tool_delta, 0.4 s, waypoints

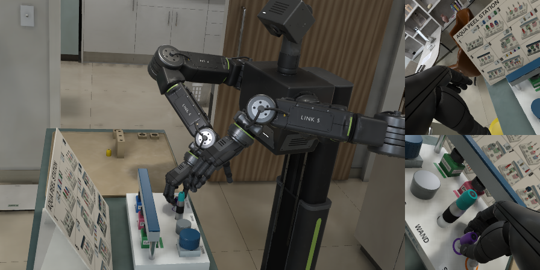R 8 765 1284, 2 100 -1, -85 1 -52, 12, tips 13 27 105, 20 53 105, 5 51 105, -8 36 48, -18 34 44. L 79 547 1016, 0 100 0, 91 0 41, 81, tips 13 10 103, 18 -89 104, 3 -90 105, -11 -90 102, -24 -88 86. Base. Camera 836, 4 39 92, 99 -11 0

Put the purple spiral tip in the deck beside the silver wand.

R498500504502504500488t500505499i500496499m500498499l500500500 L500500500 B500500500
